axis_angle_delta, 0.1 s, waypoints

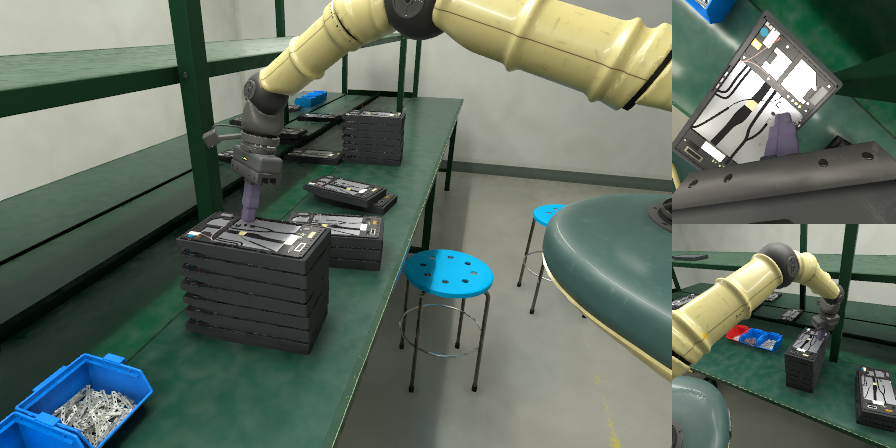R 611 384 958, -4 24 -97, 99 15 0, 0. Camera -134 579 1286, 81 -41 -42, -45 -89 0

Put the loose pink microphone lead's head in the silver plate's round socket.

position: 0.0 0.0 0.0; rotation: 0.43 -0.21 -0.88 0.3; gripper: 0.1
